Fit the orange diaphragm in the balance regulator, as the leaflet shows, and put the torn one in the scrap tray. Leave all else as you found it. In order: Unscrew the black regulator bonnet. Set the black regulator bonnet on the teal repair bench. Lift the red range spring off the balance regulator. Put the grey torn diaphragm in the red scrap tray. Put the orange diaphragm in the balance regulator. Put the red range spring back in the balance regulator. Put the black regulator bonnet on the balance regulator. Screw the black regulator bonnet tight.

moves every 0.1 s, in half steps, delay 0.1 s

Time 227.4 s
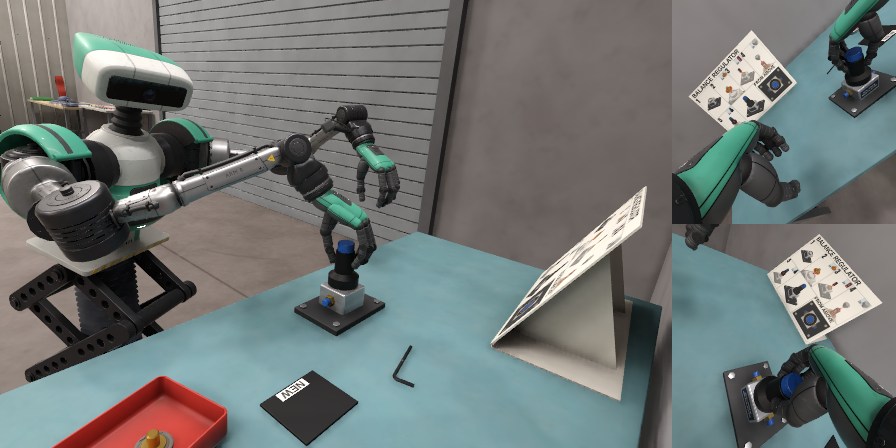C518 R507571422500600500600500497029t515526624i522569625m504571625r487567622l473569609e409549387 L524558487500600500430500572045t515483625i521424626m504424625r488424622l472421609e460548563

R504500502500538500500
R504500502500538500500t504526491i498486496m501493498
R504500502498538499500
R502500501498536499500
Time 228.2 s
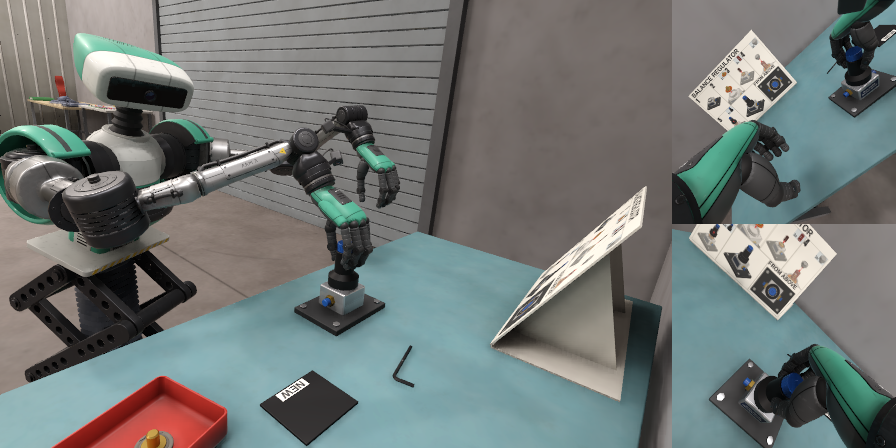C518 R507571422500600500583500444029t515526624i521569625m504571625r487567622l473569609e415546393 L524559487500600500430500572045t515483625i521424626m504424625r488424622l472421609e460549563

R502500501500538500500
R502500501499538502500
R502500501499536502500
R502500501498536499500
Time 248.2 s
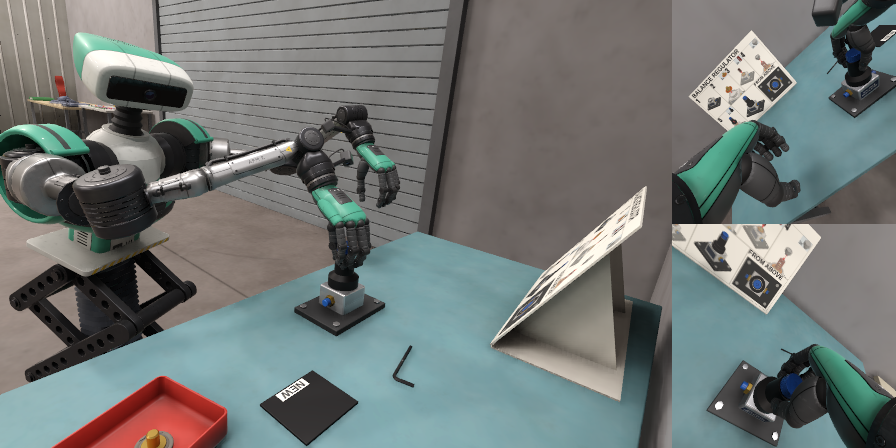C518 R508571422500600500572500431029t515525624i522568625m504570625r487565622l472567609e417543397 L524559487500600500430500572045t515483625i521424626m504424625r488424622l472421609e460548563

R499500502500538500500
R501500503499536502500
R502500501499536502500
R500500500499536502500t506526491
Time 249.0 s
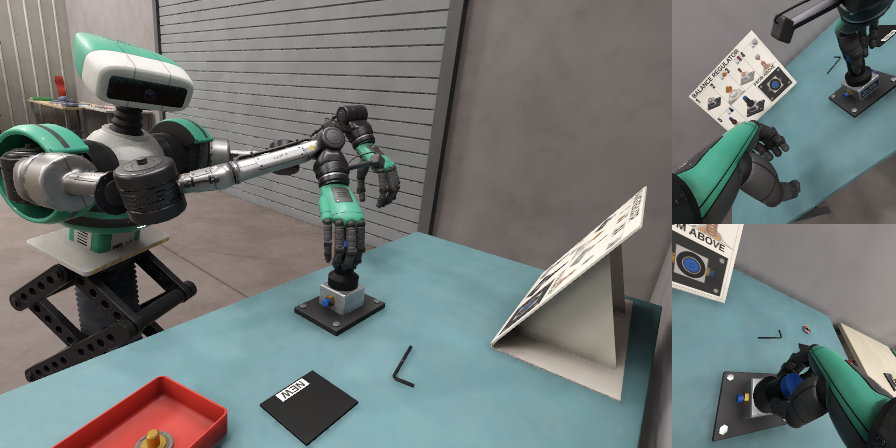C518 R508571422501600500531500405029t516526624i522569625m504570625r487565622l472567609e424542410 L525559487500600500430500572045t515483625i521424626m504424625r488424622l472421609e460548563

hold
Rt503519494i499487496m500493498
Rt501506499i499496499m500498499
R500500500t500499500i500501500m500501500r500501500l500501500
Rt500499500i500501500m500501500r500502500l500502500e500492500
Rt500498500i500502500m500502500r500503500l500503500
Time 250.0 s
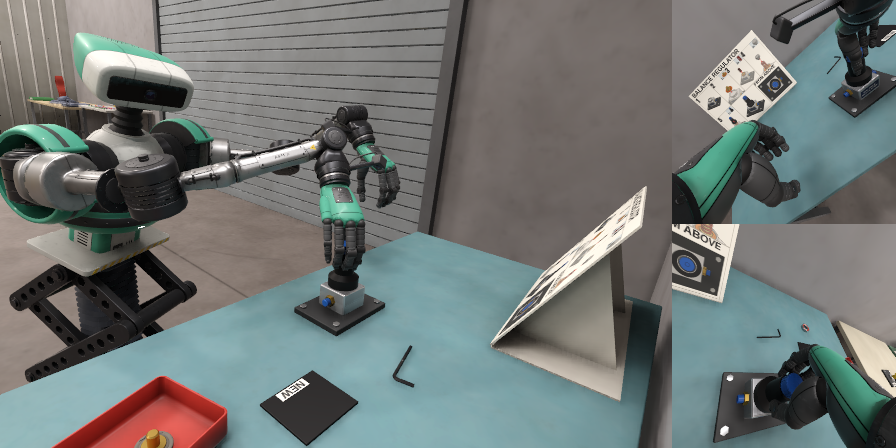C518 R508572422500600500530500405037t515521624i522573625m504574625r487569622l472571610e424541411 L525559487500600500430500572045t515483625i521424626m504424625r488424622l472421609e460548563

Rm500501500
Rm500499500l501501500
R500498500500492500500
R500498500500482500500
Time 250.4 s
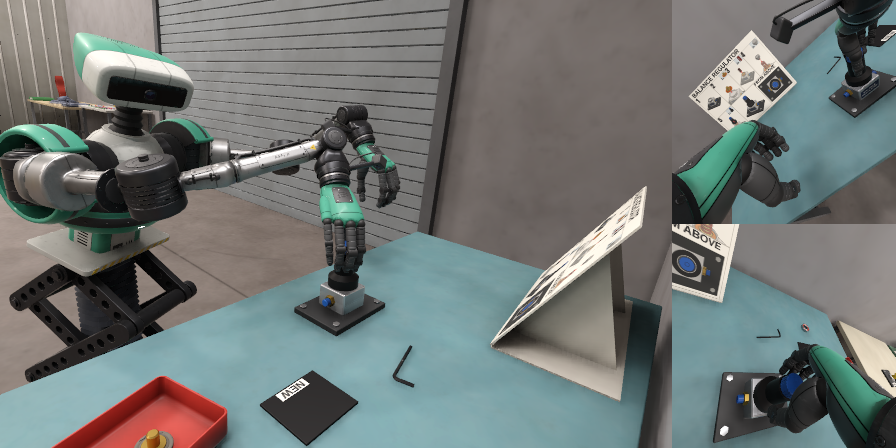C518 R508572422500600500530500405049t515515624i522578625m504579625r487579622l472581609e424541411 L525559487500600500430500572045t515483625i521424626m504424625r488424622l472421609e460548563

R498500499500472500500
R497500501500466500500
R497500501500462500500
R500500500500462500500
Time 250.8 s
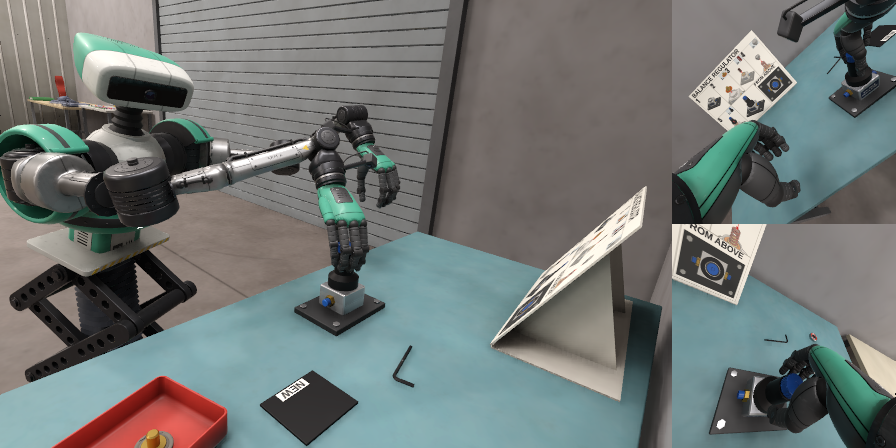C518 R508571422500600500547500412049t515515624i522578625m504579625r487579622l473581610e422542405 L525559487500600500430500572045t515483625i521424626m504424625r488424622l472421609e460548563

R500498500500462500500
R497498501500462500500
R497500501500462500500
R498500499502462501500e480502470
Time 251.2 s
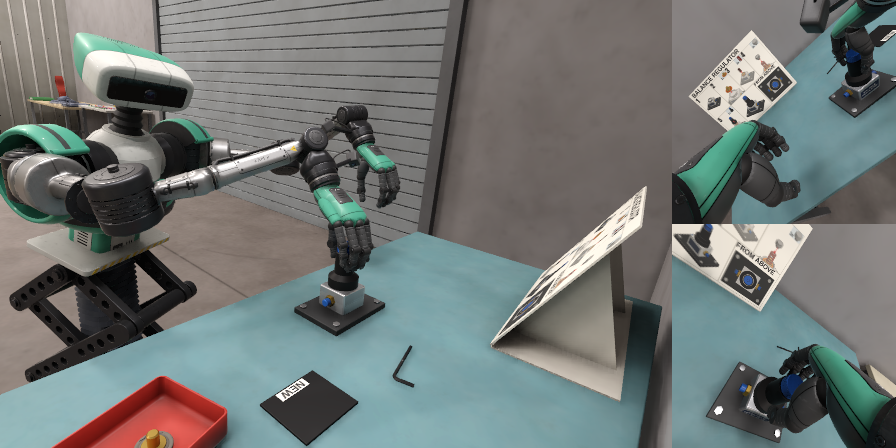C518 R508571422500600499571500429049t515515624i522578625m504579625r487579622l473581610e418544398 L525559487500600500430500572045t515483625i521424626m504424625r488424622l472421609e460548563

R498500499502462501500
R498498499500464500500
R499498502501464498500
R499498502501462498500
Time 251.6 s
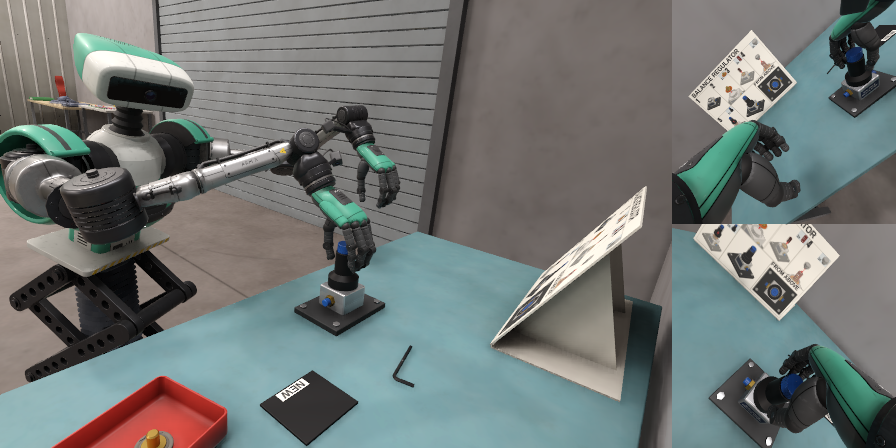C518 R508572422500600500588500452049t515515624i522578625m504579625r487579622l473581610e414545392 L525559487500600500430500572045t515483625i521424626m504424625r488424622l472421609e460549563

R498500499500462500500
R498500499502462501500
R498500499502462501500
R498498499500462500500
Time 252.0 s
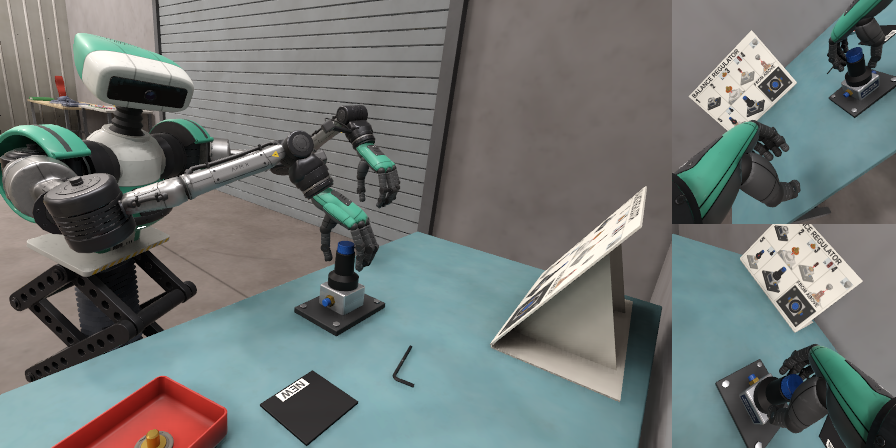C518 R507572422500600500597500476049t515515624i522578625m504579625r487579622l473581610e411547389 L525559487500600500430500572045t515483625i521424626m504424625r488424622l472421609e460549563

R498500499500464500500e489502489
R498500499500464500500
R498498499500462500500
R498498499503462499500
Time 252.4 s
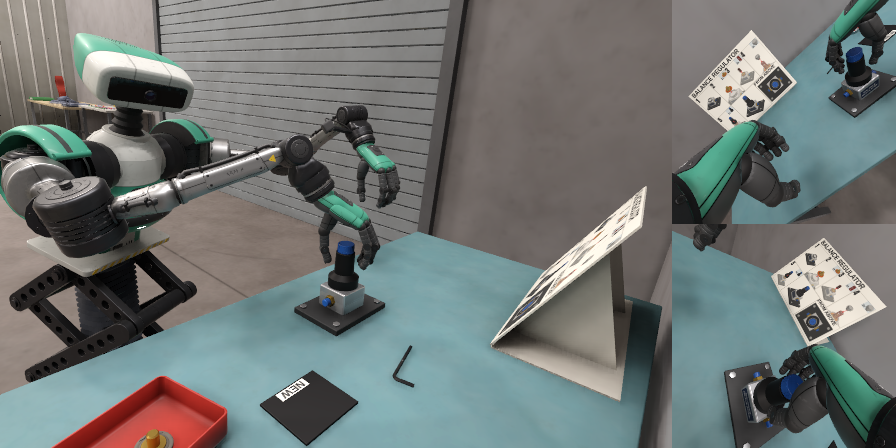C518 R507572422500600499600500507049t515515624i522578625m504579625r487579622l473581610e409547387 L525559487500600500430500572045t515483625i521424626m504424625r488424622l472421609e460549563

R498500499501462498500
R499500497500462500500
R498500499500462500500
R498498499500462500500
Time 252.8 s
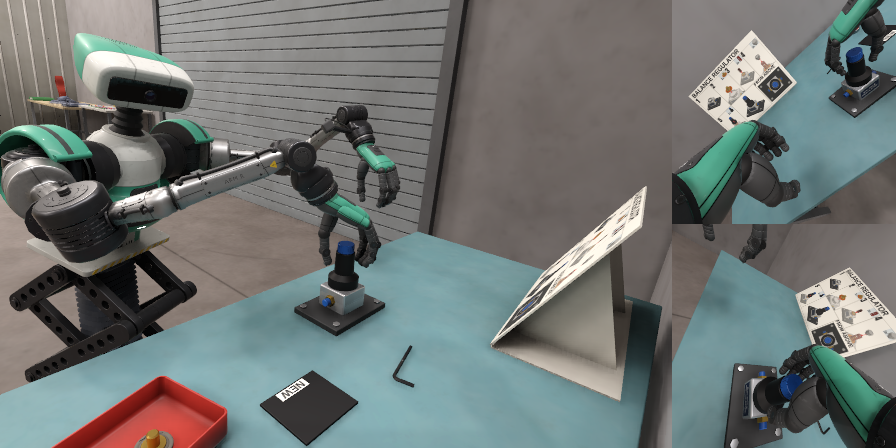C518 R507572422500600500593500536049t515515624i522578625m504579625r487579622l473581610e409549387 L525559487500600500430500572045t515483625i521424626m504424625r488424622l472421609e460549563

R499498502500462500500
R499498502500462500500
R498500499500462500500
R498500499500462500500
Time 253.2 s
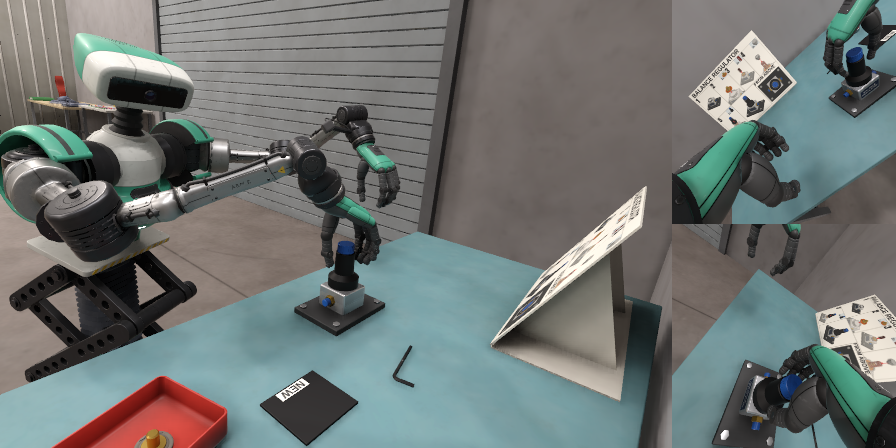C518 R507571422500600500579500561049t515515624i522578625m504579625r487579622l473581610e412550390 L525559487500600500430500572045t515483625i521424626m504424625r488424622l472421609e460549563

R500500500500462500500
R500498500500464500500
R498498499500464500500
R498498499500464500500
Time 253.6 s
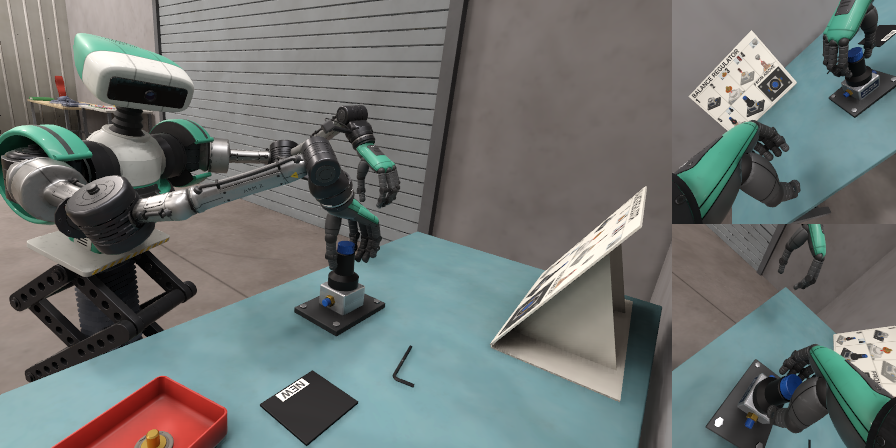C518 R507572422500600500559500581049t515515624i522578625m504579625r487579622l473581610e416548395 L525559487500600500430500572045t515483625i521424626m504424625r488424622l472421609e460549563

R500500500500470500500
R500500500498480499500
R498498499498490499500
R498498499
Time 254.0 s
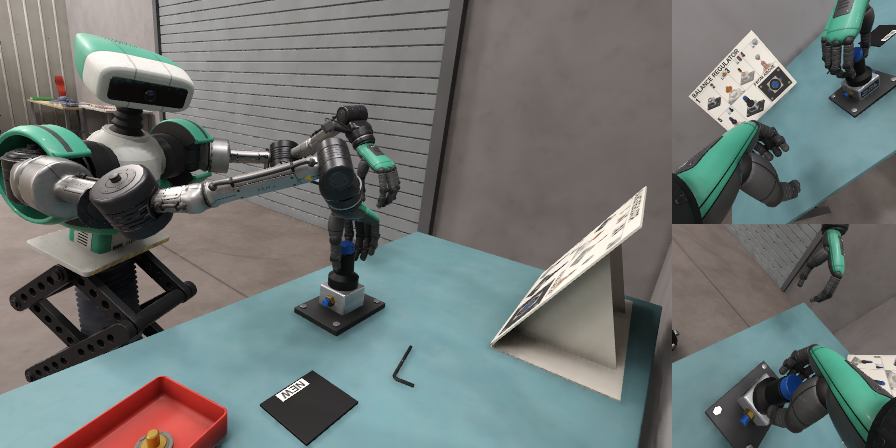C518 R507572422500600500540500592049t515515624i522578625m504579625r487579622l473581610e420545402 L525559487500600500430500572045t515483625i521424626m504424625r488424622l472421609e460549563

hold
R500500500t500504500i499497500m500497500r500496500l500498500
Rt500509500i499491500m500491500r500491500l500493500
Rt500512500i500488500m500488500r500488500l500490500
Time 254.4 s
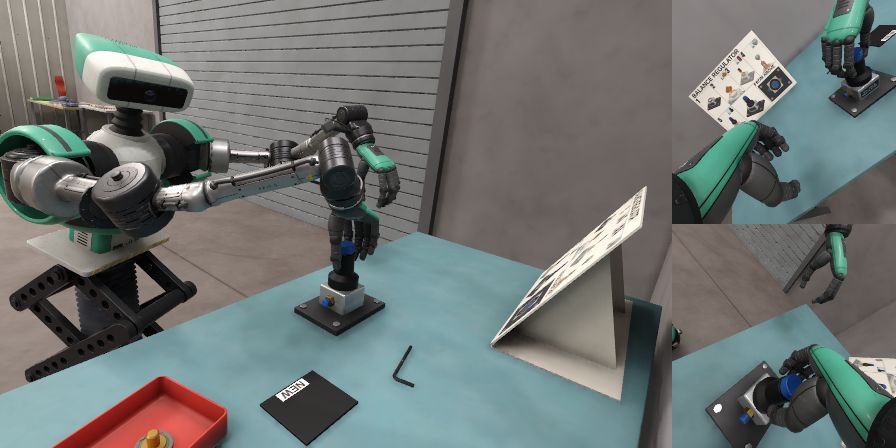C518 R507572421500600500539500592047t515515624i521578625m504578625r487578622l473581610e420545402 L525559487500600500430500572045t515483625i521424626m504424625r488424622l472421609e460549563

Rt500511500i500490500m500490500r500494500l500490500
Rt500508499i500497499m500500499r500497500l500495500
Rt501520494i499492497m500499498
Rt503531489i499486495m500495497
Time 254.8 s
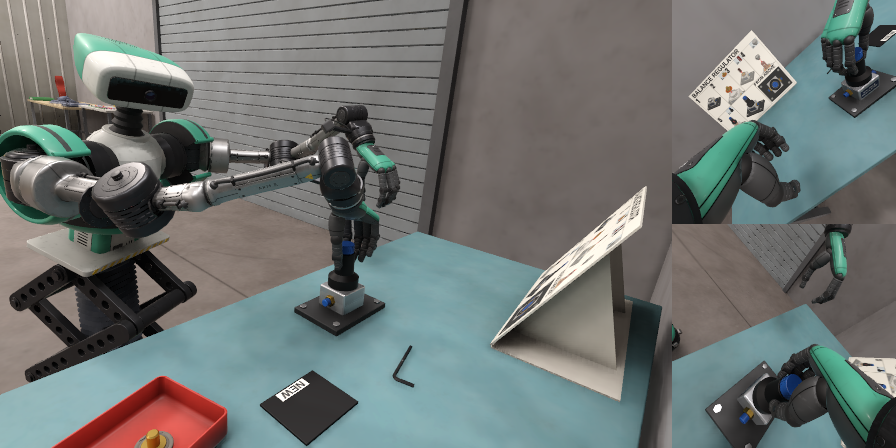C518 R507571421500600500539500592031t516523625i521569625m504570625r487568622l473569610e421544403 L525559487500600500430500572045t515483625i521424626m504424625r488424622l472421609e460549563

Rt503532488i499483495m500493498
Rt503532487i500481494m501491497
Rt503534486i500477493m501488497r500497500l500498500
Rt502535486m501487497r500496500l500496500
hold
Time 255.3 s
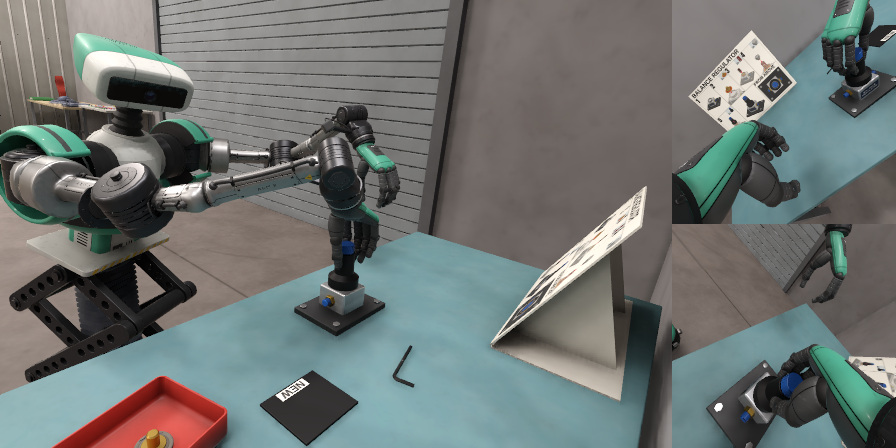C518 R507572421500600500539500592028t516527624i522569625m504570624r487567622l472569610e420545402 L524559487500600500430500572045t515483625i521424626m504424625r488424622l472421609e460549563

Rt502535485
R501498503500502500500
R501498503500508500500t502533487i498481494m500489496
R501498503500516500500t502532488m500490496
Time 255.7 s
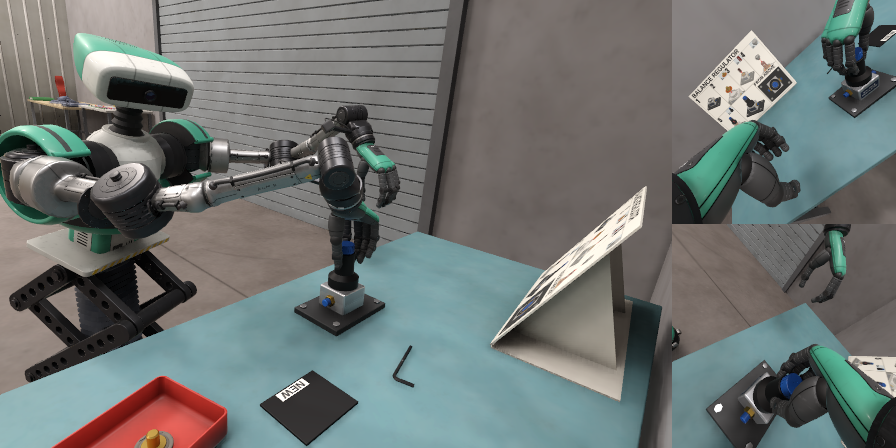C518 R507572421500600500540500591028t516526624i523568625m504569625r487564622l472566610e420545402 L525559487500600500430500572045t515483625i521424626m504424625r488424622l472421609e460549563

R501498503500528500500t502531488i498482494e481508466
R501498503500536500500t502529489i498483495m501491497
R501498503500538500500t502528490
R501498503500538500500
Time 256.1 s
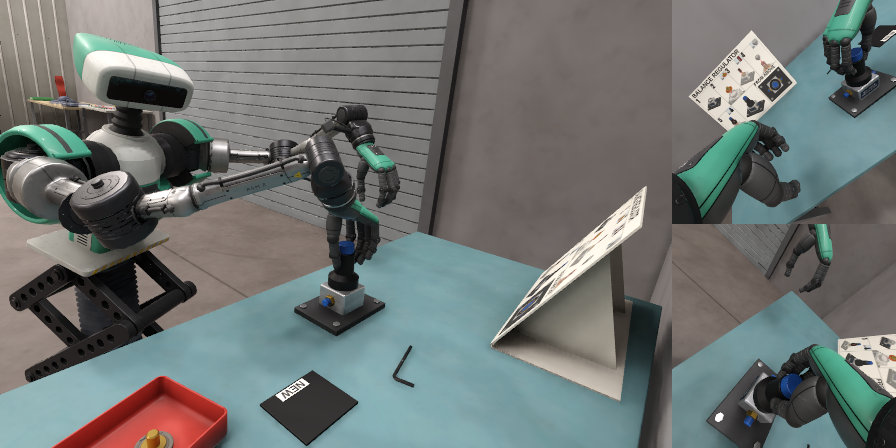C518 R507572421500600500556500583028t515526624i522568625m504569625r487564622l472566610e416547396 L524558487500600500430500572045t515483625i521424626m504424625r488424622l472421609e460548563

R501498503500540500500i499484495
R501498503501540498500
R502498501501538498500
R502496501500538500500
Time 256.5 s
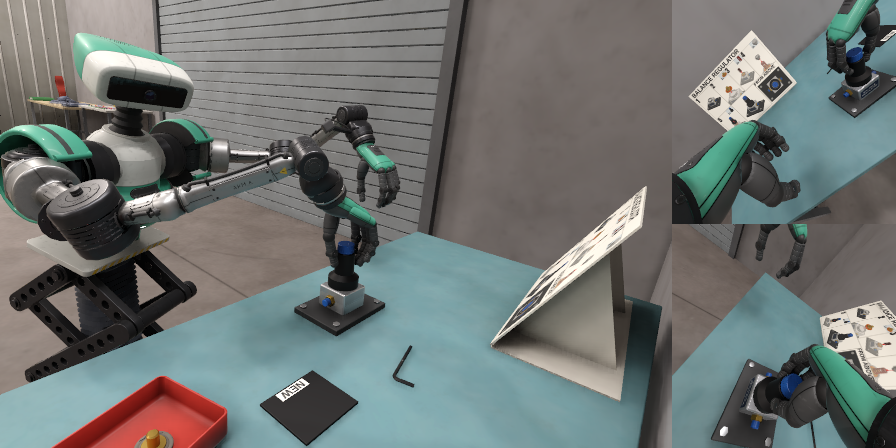C518 R507572422500600500580500560028t515525624i521568625m504569625r487564622l472566610e412549390 L524559487500600500430500572045t515483625i521424626m504424625r488424622l472421609e460549563

R502498501500538500500
R502498501500538500500
R502498501500538500500
R502498501500538500500t504528490e496488494
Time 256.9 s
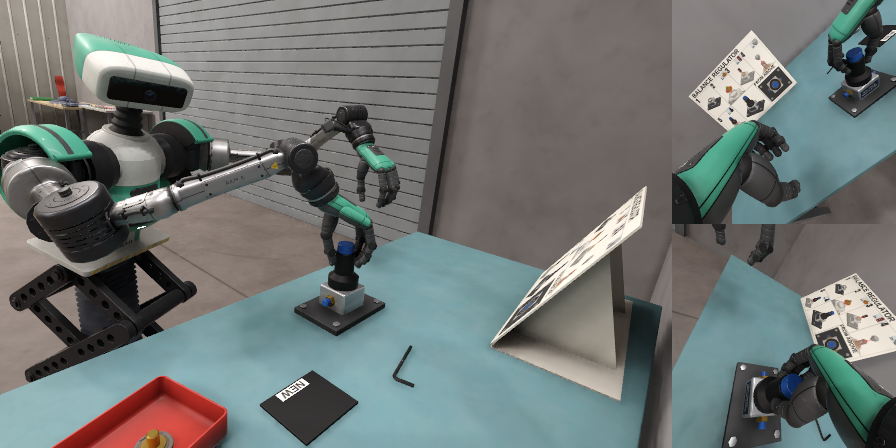C518 R507572422500600500594500535028t514525624i521568625m504569625r487564622l472566610e409549387 L524559487500600500430500572045t515483625i521424626m504424625r488424622l472421609e460549563

R502498501500540500500
R502498501500540500500
R502498501500538500500t505529490i499483495
R502498501500538500500
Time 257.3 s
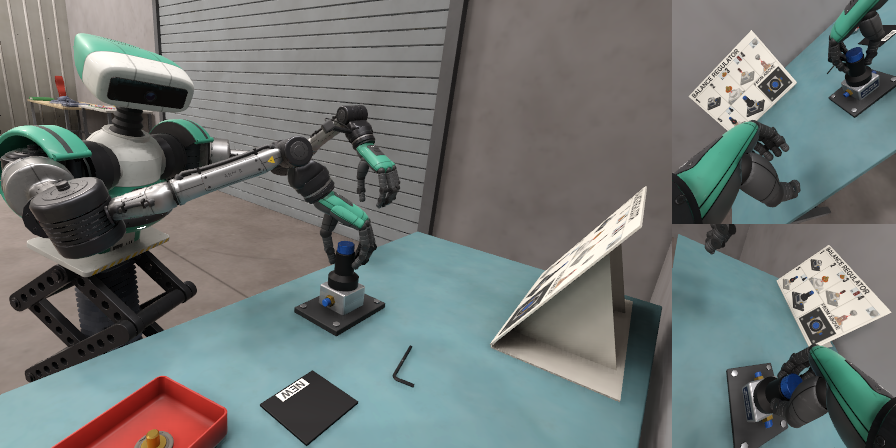C518 R507572422500600500600500506028t515525624i521568625m504569625r487564622l472566610e408547386 L525559487500600500430500572045t515483625i521424626m504424625r488424622l472421609e460549563

R502498501500538500500
R502498501499538502500
R502496501499538502500
R502496501498540499500
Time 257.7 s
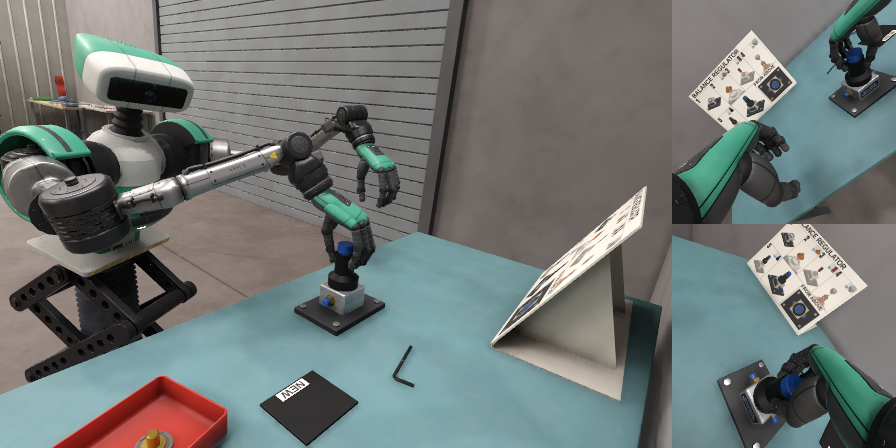C518 R507572422500600501598500478028t515525624i521568625m504569625r487564622l472566610e410546388 L525559487500600500430500572045t515483625i521424626m504424625r488424622l472421609e460549563

R502496501498540499500e514484519
R500496500500536500500
R500496500500530500500
R500496500499522502500
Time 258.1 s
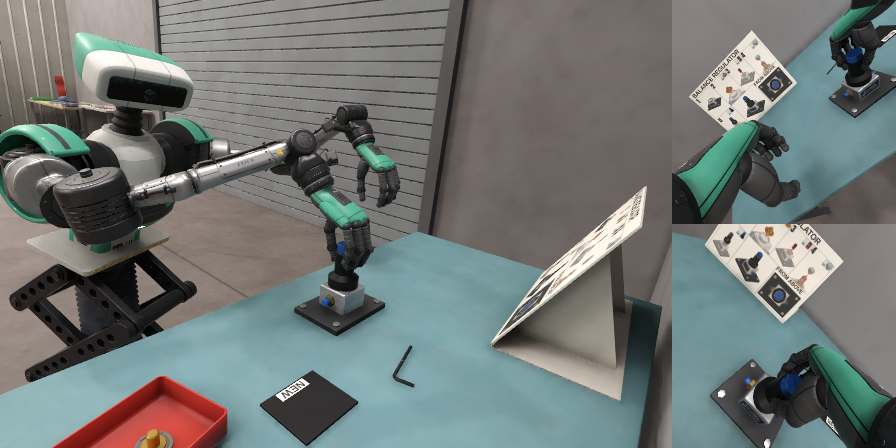C518 R508572422501600500588500452028t515526624i521568625m504569625r487564622l472566610e413544391 L525558487500600500430500572045t515483625i521424626m504424625r488424622l472421609e460548563

R500496500499518502500
R500498500500518500500
R500498500500520500500
R500496500500520500500
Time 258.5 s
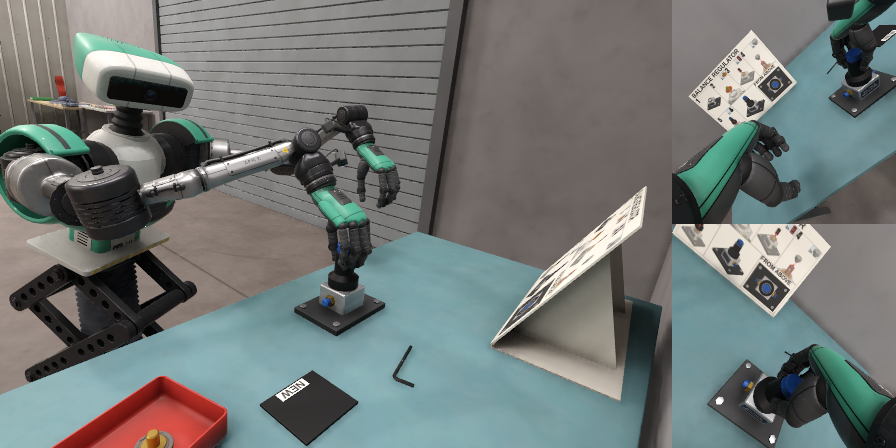C518 R508572422500600500580500440028t515525624i521568625m504569625r487564622l472566610e415543394 L525559487500600500430500572045t515483625i521424626m504424625r488424622l472421609e460548563

R500498500500518500500
R500498500500518500500
R500496500500518500500
R500496500499518502500
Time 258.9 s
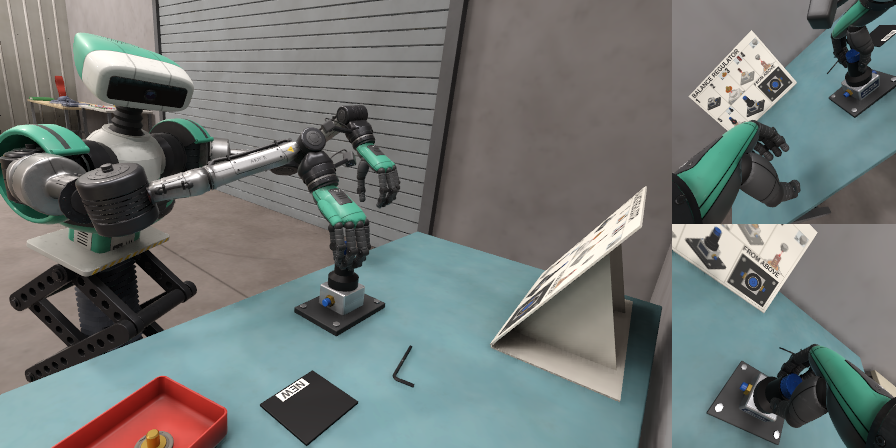C518 R508572422500600501570500429028t515526624i521568625m504569625r487564622l472566610e417543397 L525559487500600500430500572045t515483625i521424626m504424625r488424622l472421609e460548563

R500498500499518502500
R499498502498518499500
R499496502498518499500
R500496500500520500500t505528490
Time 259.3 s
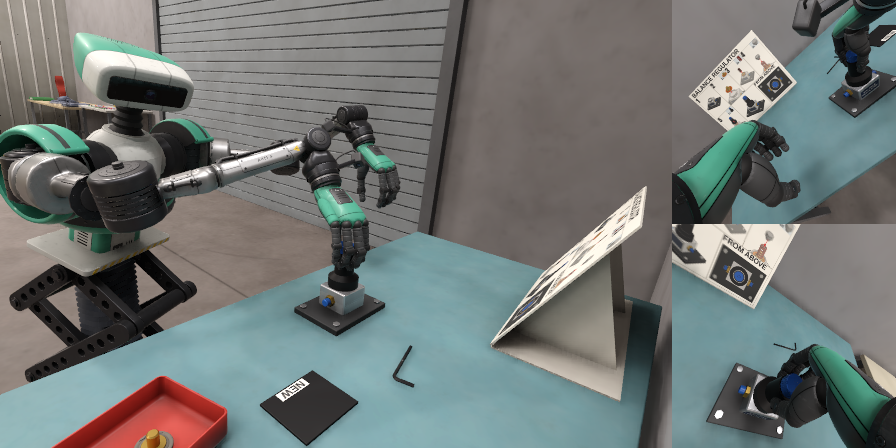C518 R508572422500600500560500420028t515526624i521568625m504570625r487564622l472566610e419542400 L525559487500600500430500572045t515483625i521424626m504424625r488424622l472421609e460548563

R498498499500520500500
R498496499500518500500
R500496500500518500500
R500498500500520500500
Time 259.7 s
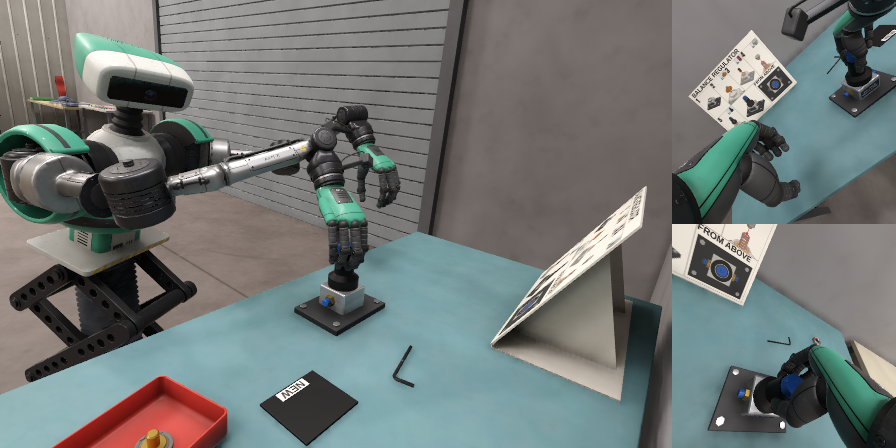C518 R508572422500600500550500413028t515526624i522568625m504570625r487564622l472566610e421542404 L525559487500600500430500572045t515483625i521424626m504424625r488424622l472421609e460548563

R498496499500520500500t507529490e508490518
R498496499500518500500
R498498499500518500500
R498496499500518500500
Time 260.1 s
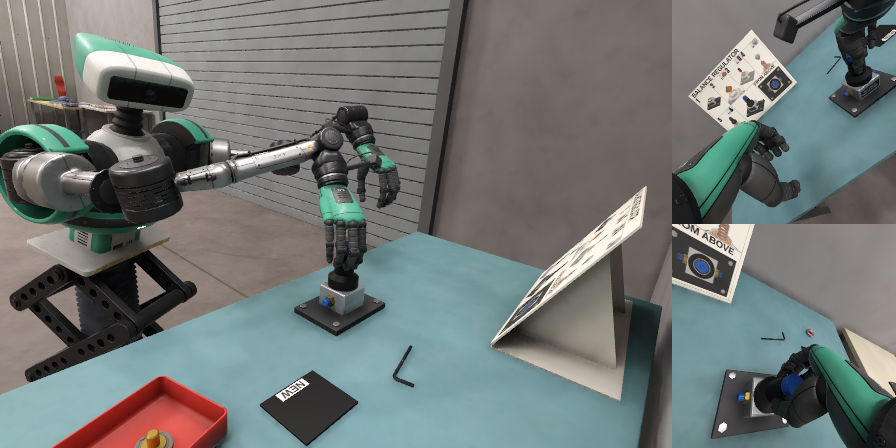C518 R508572422500600500536500407028t514526624i522568625m505570625r487564622l472566610e423541408 L525559487500600500430500572045t515483625i521424626m504424625r488424622l472421609e460549563

R498496499500512500500t509528490m500489496
hold
hold
hold
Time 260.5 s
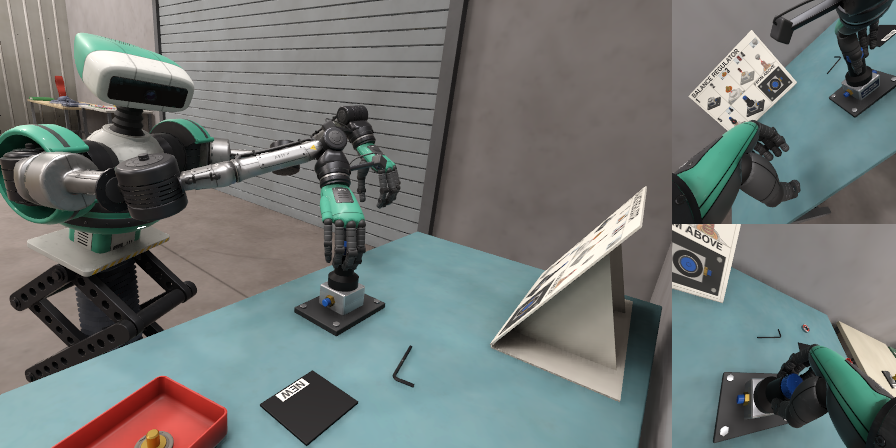C518 R508572422500600500530500405028t514526624i522568625m505570625r487564622l472566610e424540410 L525559487500600500430500572045t515483625i521424626m504424625r488424622l472421609e460548563

Rt510529490
R498498499500506500500
R498498499500510500500
R498498499500512500500
R498500499500512500500
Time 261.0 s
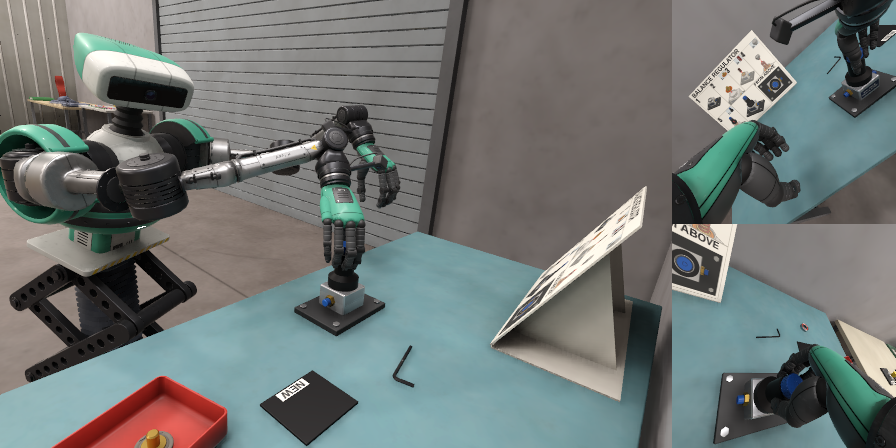C518 R508572422500600500528500404028t514526624i522568625m505570625r487564622l472566610e424540411 L525559487500600500430500572045t515483625i521424626m504424625r488424622l472421609e460548563

R498498499500510500500
R498498499500510500500t510529489
R498498499500512500500
R498498499500512500500
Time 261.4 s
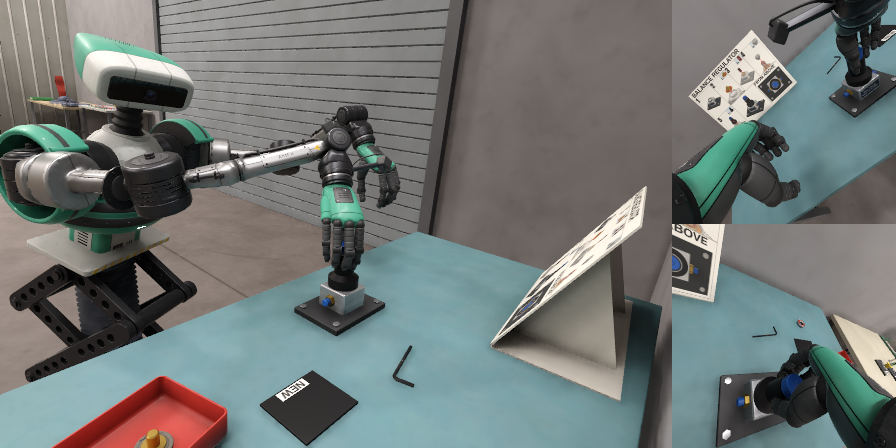C518 R508572421500600500521500402028t514526624i522568625m505570625r487564622l472566610e425540414 L525559487500600500430500572045t515483625i521424626m504424625r488424622l472421609e460548563

R498498499500512500500t511530489
R498498499500512500500
R497498501500510500500
R497498501500510500500
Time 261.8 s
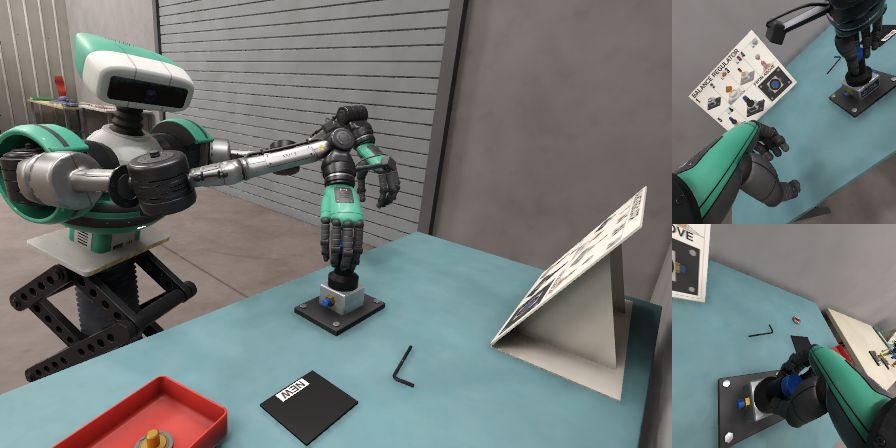C518 R508572421500600500514500401028t515526624i522568625m505570625r487564622l472566610e426540417 L525559487500600500430500572045t515483625i521424626m504424625r488424622l472421609e460548563

R497498501500512500500
R498498499500512500500
R498498499500512500500
R496498500500510500500
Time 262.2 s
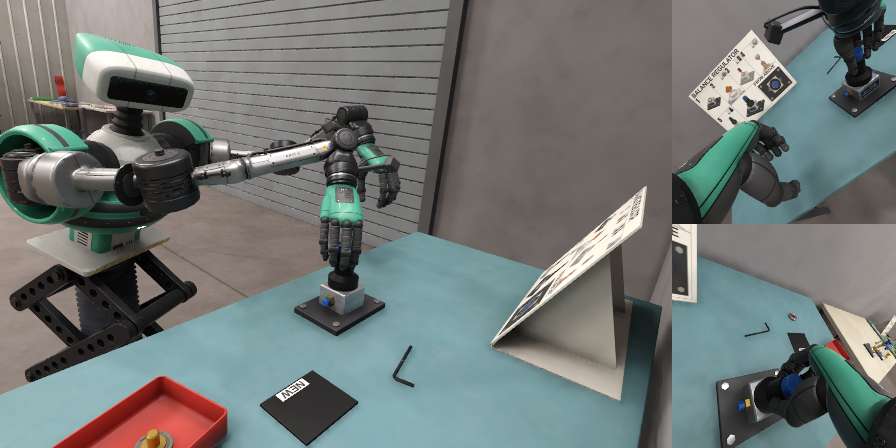C518 R508572421500600500507500400028t515526624i522568625m505570625r487564622l472566610e427539420 L525559487500600500430500572045t515483625i521424626m504424625r488424622l472421609e460548563

R496498500500508500500
hold
hold
R497498501500504500500
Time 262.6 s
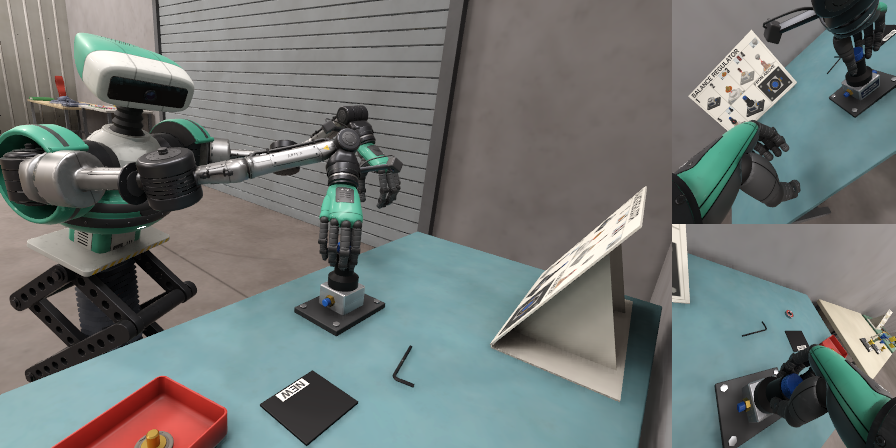C518 R508572421500600500503500400028t515526624i522568625m505570625r487564622l472566610e427539421 L525559487500600500430500572045t515483625i521424626m504424625r488424622l472421609e460548563

R497498501500508500500
R497498501500510500500t511529489m499488496
R497498501500508500500
R496498500500508500500
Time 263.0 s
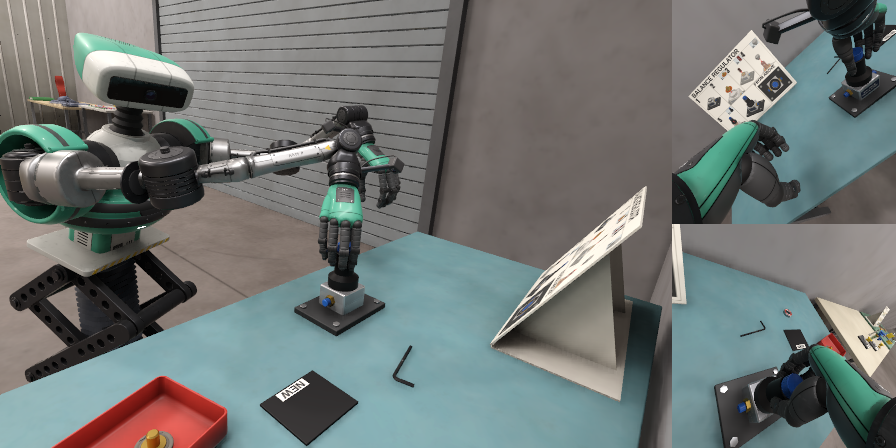C518 R508572421500600500500500400028t515526624i522567625m505571625r487564622l472566610e428539423 L525559487500600500430500572045t515483625i521424626m504424625r488424622l472421609e460548563

R496498500500510500500e501490513
R496498500500510500500e502488516
R496498500500510500500e502492516
Re502494512
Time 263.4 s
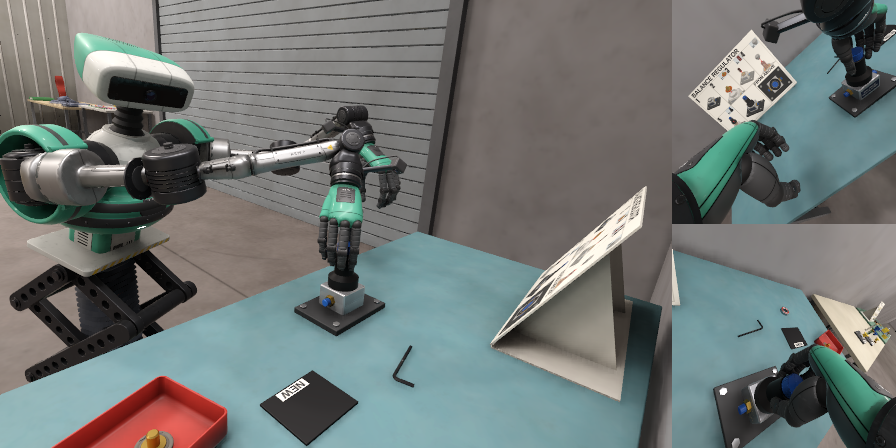C518 R509572421500600500495500400028t515526624i522567625m504571625r487564622l472566610e428537425 L525559487500600500430500572045t515483625i521424626m504424625r488424622l472421609e460548563

R496498500500506500500
hold
R497498501500506500500
hold
